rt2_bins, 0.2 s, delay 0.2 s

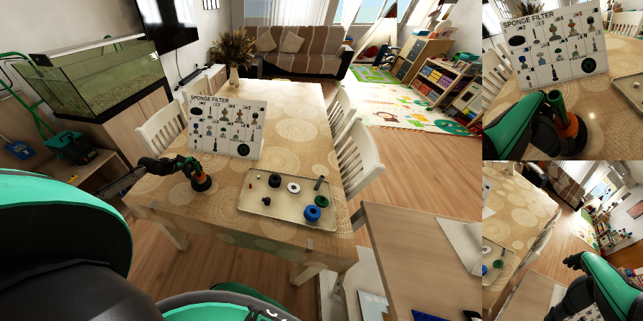R 444 -352 476, 0 0 -100, 100 0 0, 96, tips 15 -12 123, 21 106 124, 4 106 125, -13 107 122, -28 104 102. L 447 398 65, 14 -40 -91, -95 -30 -2, 33, tips 14 -14 124, 15 -80 125, 6 -45 63, -10 -43 56, -22 -41 51. Base. Head 23 42. Camera 102 33 614, 64 29 -71, 39 -92 -2

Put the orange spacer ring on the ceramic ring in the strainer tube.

0 128 128 128 128 128 128 0 128 128 128 128 128 128 128 128 128 128 128 128 128 128 128 128 128 128 128 128 128 153 128 131 128 128 127 128 128 128 128 128 128 128 128 128 128 128 128 128 128 128
